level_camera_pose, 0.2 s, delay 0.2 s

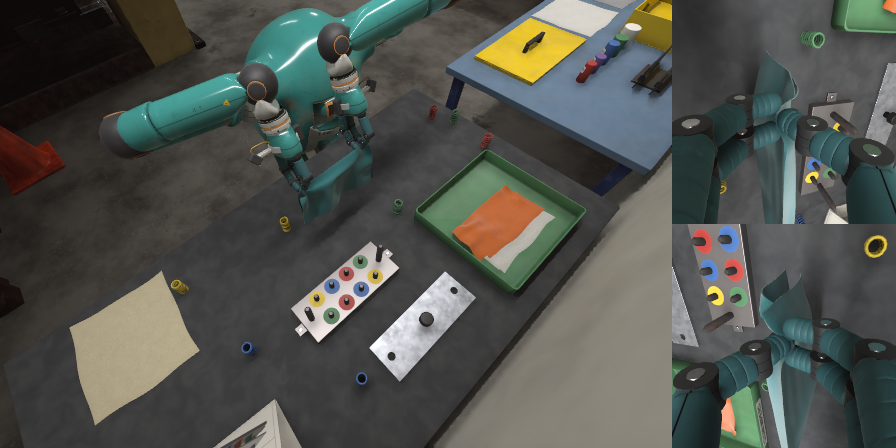R -107 561 445, 23 94 -26, -62 34 71, 0, tips 0 -4 142, 12 8 144, -12 7 145. L 34 561 569, 23 94 -25, 62 -34 -71, 0, tips 0 4 142, 12 -10 146, -12 -9 144. Base. Camera 777, -5 86 52, 100 5 0
R473640361523594474438534571000t500500500i500500500m500500500 L508640392523594475562466429000t500500500i500500500m500500500 B500500500

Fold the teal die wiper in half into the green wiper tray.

Rt500520487i500484492m500482491 Lt500480487i500520490m500517492 B499559501
